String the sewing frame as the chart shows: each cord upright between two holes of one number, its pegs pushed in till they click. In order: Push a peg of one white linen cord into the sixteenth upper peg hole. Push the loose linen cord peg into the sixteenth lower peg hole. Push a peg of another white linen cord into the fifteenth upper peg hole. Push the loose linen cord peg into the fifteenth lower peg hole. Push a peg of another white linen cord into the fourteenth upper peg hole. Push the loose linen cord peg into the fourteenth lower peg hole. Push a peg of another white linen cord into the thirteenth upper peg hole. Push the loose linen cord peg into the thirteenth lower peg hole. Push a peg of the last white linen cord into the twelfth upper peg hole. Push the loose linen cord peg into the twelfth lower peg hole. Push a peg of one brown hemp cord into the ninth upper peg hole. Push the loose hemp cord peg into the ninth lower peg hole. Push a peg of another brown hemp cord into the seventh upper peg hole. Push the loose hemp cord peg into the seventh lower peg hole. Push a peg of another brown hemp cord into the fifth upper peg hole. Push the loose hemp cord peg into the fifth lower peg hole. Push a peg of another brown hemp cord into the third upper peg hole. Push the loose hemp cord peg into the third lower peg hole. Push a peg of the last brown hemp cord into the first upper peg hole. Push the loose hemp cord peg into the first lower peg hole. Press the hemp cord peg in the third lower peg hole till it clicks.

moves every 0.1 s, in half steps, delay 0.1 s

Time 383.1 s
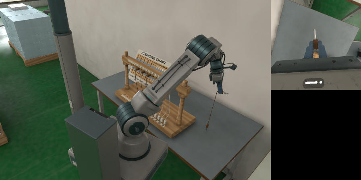C533 R625659493531594486458500409013e562570433

R502500504 B498500500
hold
hold
hold
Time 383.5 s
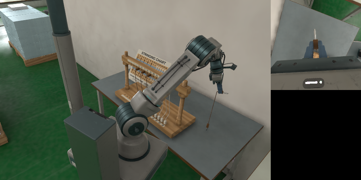C533 R625659493531594486458500409013e562571433

hold
hold
hold
hold
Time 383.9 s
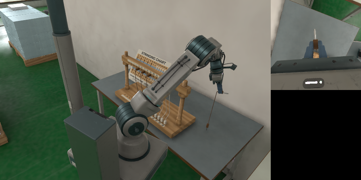C533 R625659493531594486458500409013e562571433

R498498498
R493498495
R489498489500498500500
R484498486500496500500
